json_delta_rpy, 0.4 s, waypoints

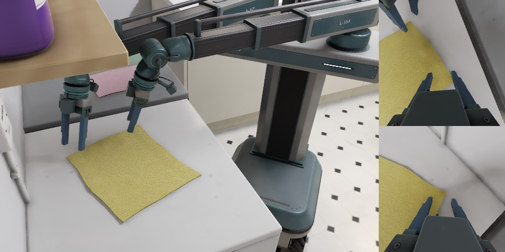R 789 -492 42, 36 -2 -93, -4 -100 0, 48. L 641 -393 42, 18 -30 -94, -86 -52 1, 48. Camera 1352 100 675, -73 -31 -61, -39 92 0

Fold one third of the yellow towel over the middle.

{"right": {"position": {"x": 7.6, "y": -0.4, "z": 0.0}, "rotation": {"roll": -0.2, "pitch": 0.5, "yaw": 0.0}}, "left": {"position": {"x": -2.8, "y": -12.3, "z": -0.1}, "rotation": {"roll": 0.3, "pitch": 0.1, "yaw": -1.3}}}
